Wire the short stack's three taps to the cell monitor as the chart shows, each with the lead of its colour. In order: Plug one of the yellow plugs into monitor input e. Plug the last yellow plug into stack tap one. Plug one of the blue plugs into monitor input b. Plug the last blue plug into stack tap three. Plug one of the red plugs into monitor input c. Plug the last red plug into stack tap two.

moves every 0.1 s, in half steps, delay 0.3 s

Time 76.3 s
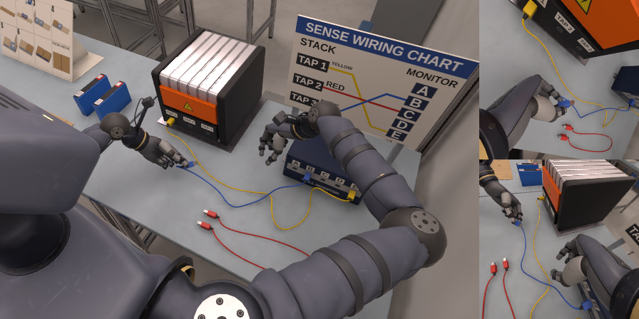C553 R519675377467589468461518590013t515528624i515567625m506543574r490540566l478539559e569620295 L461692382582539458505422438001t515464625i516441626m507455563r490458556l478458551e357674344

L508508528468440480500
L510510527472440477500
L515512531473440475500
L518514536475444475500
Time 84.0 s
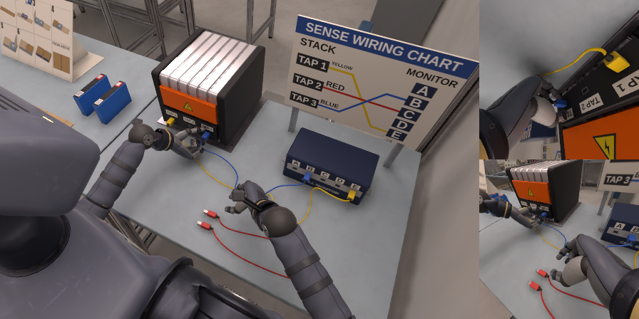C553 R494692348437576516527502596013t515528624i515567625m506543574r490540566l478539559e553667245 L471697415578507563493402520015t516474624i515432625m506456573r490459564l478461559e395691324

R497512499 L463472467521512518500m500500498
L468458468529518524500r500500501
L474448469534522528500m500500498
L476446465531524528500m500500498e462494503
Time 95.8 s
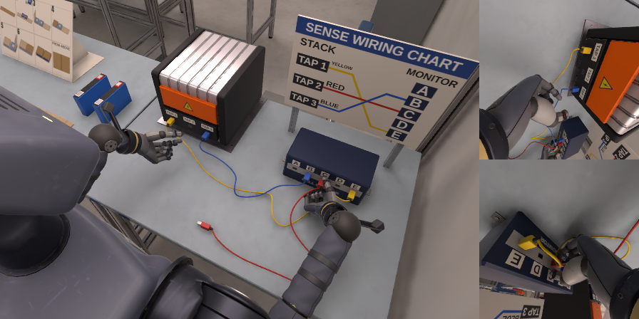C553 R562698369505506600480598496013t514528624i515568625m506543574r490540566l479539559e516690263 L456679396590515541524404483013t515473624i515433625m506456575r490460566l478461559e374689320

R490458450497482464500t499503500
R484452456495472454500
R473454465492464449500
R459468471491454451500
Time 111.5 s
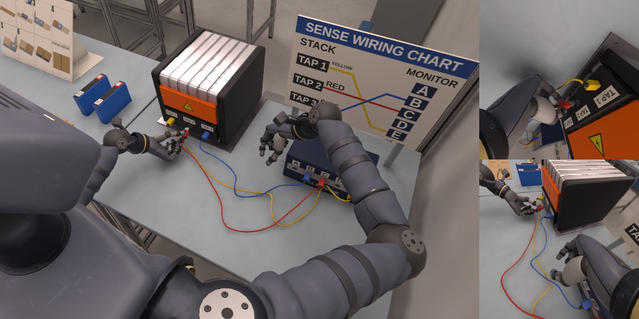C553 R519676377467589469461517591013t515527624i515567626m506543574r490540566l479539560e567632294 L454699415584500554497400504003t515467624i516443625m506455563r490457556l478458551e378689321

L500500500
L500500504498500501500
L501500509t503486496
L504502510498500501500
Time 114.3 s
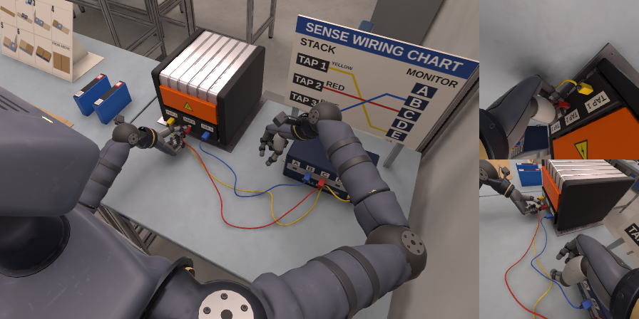C553 R519675377467589469461517591013t515527624i515567626m506543574r490540566l479539560e567632294 L455699421573509568501401512002t513466624i517442626m506455563r490457556l478458551e387691323

L501500516492512495500t505474489i505529486r500500501l500500501
L503498520491508494500t506470487i506531484
L507498519493502493500
L510498520494500494500r500500499l501500500
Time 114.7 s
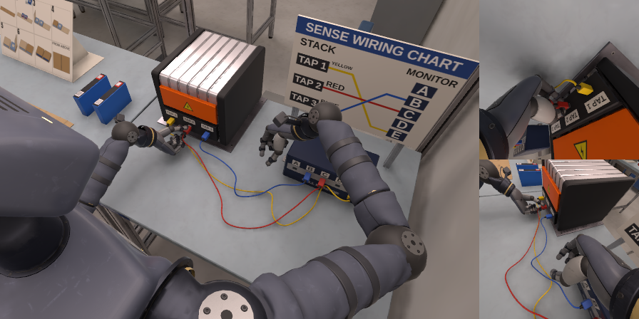C553 R519675376467589469461517591013t515527624i515567626m506543574r490540566l479539560e567633294 L455699421575510565500401515002t512465624i516443626m506455563r490457556l478458551e386690324

L512496523495498496500i506531484
L515496524498498497500
L512496519498498497500
L513496520498498497500
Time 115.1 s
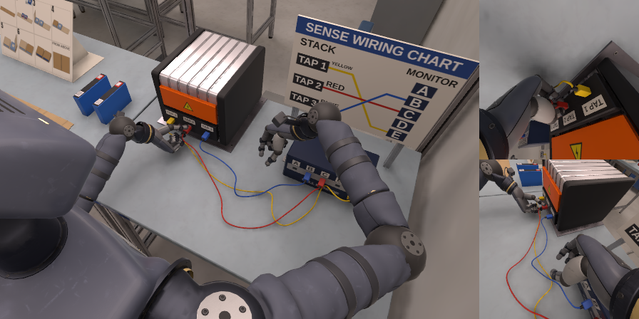C553 R519675376467589469461517591013t515527624i515567626m506543574r490540566l479539560e567633294 L455699422578510562496402521001t511464623i516443626m506454563r490457556l478458551e386690328

hold
hold
L511496514t508475491i505528487
L509496511t507478491i504526488
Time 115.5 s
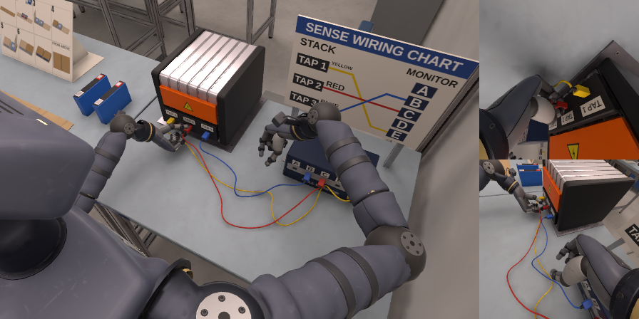C553 R519675376468589469461517591013t515527624i515567626m506543574r490540566l479539560e567633294 L455699423578511562495403523000t510464623i516443626m506454564r490457556l478458551e387689329

L507496507t506484495i503518492m500501501r500501502l500501501
L506496506t505498499i500503497m500501504r500501504l501502505
L506498506t504508501i498492499m500501506r500503507
Lt504510501i498491499m500501509r500502508l501502507
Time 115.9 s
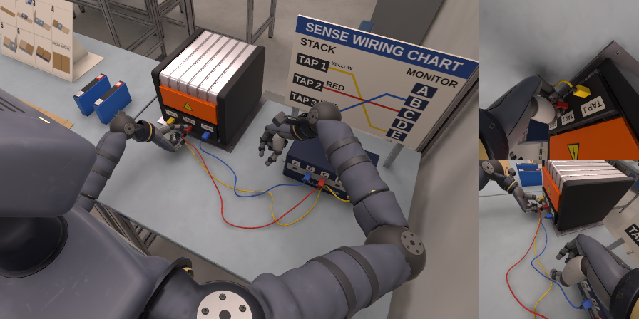C553 R519675377467589469462517591013t515527624i515567626m506543574r490540566l479539560e567633294 L455699423578510562495403523001t511464623i517443626m506454564r490457556l478458551e387690329

Lt504510501i499491500m500501508
Lt502507501i499495500m500501506r500500502
Lt502506501i500499500m500500505r500500501
L499500498t502505501r500500501
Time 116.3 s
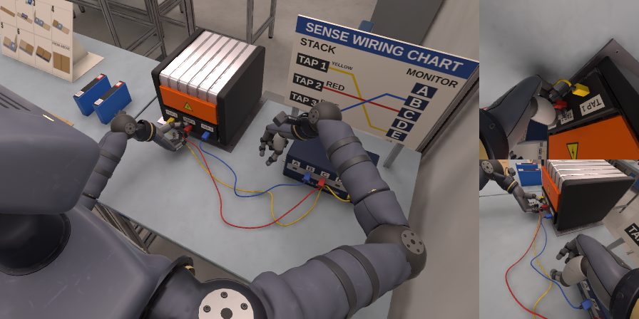C553 R519675377467589469462517591013t515527624i515567626m506543574r490540566l479539560e567632294 L456699423577510563494403523008t514469623i515435625m506456571r490460564l479461558e387690329

L482498486
L465496470504502502500
L461478463516510511500t500499500m499500499
L462458462531518523500t499501500i500498501m500500498e467500469
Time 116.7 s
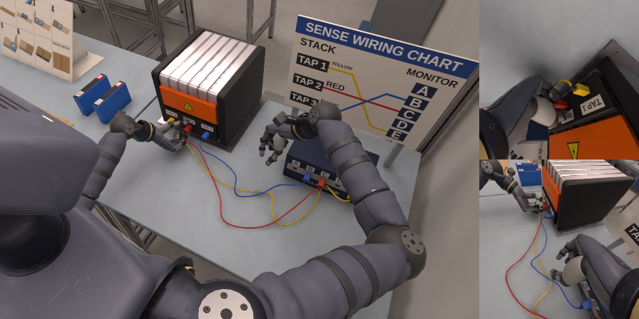C553 R519675377467589469462517591013t515527624i515567626m506543574r490540566l479539560e567633294 L455698423577510563494403522015t516475624i515432625m507457577r490460566l479461559e387690328

L467444455540526530500e460496470
L472440444541530531500t499504500i500495500m500500498e438486475
L474446431533532527500e427480477
L475456421520528521500e433480476
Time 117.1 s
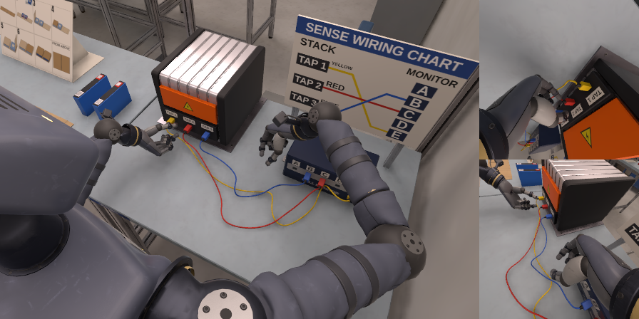C553 R519675377467589469461517591013t515527624i515567626m506543574r490540566l479539560e567633294 L447692414582510556507400507017t516476624i515431625m506457576r490460566l479461559e379690322

L480468430511522514500t500504500i500496500
L488476446506518510500
L494488471503510505500
hold
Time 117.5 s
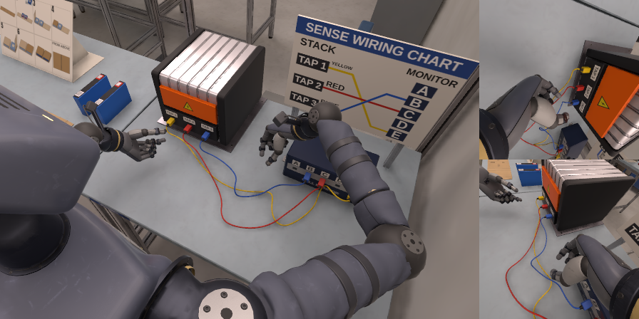C553 R519676377467589469461517591013t515527624i515567626m506543574r490540566l479539560e567633294 L441681398590516540525405482022t515479624i515427625m506457574r490460566l479461559e365686316

hold
hold
hold
hold
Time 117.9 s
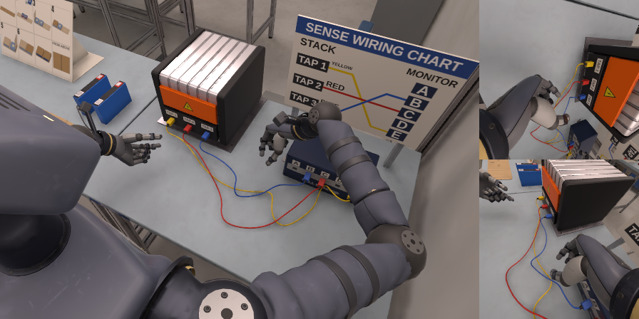C553 R519676377467589469461517591013t515527624i515567626m506543574r490540566l479539560e567632294 L440679393592518535527406478026t515482624i515424625m506457574r490460566l479461559e360684314

hold
hold
hold
hold
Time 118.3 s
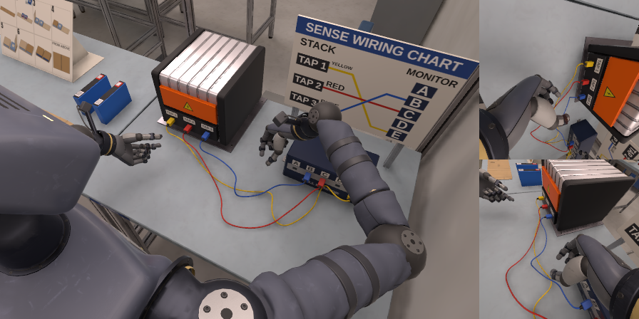C553 R519675377467589469461517591013t515527624i515567626m506543574r490540566l479539560e567632294 L440679393592518535527406478026t515482624i515424625m506457574r490460566l479461559e360684314

hold
hold
hold
hold
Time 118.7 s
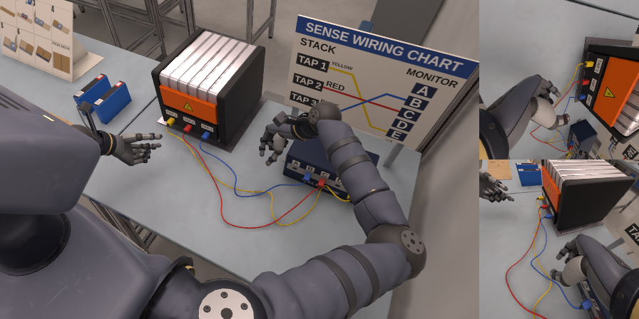C553 R519675377467589469461517591013t515527624i515567626m506543574r490540566l479539560e567632294 L440679393592518535527406478026t515482624i515424625m506457574r490460566l479461559e360684314

done
